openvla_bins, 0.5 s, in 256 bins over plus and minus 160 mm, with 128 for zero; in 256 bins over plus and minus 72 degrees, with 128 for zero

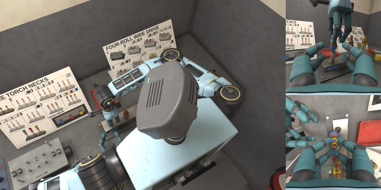R -145 114 1017, 2 50 87, -40 -79 47, 10, tips 18 -11 131, 19 15 131, -19 4 131, -19 -6 130. L -153 192 1001, -11 -95 30, 99 -11 4, 42, tips 19 29 131, 19 -30 132, -19 -29 131, -19 29 131. Base. Camera 1079, -2 -50 -86

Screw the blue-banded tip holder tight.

128 136 124 129 157 177 0 128 128 128 128 128 128 128 128 128 128 128 128 128 128 128 128 128 128 96 128 128 128 128 128 128 128 128 128 128 128 128 128 128 128
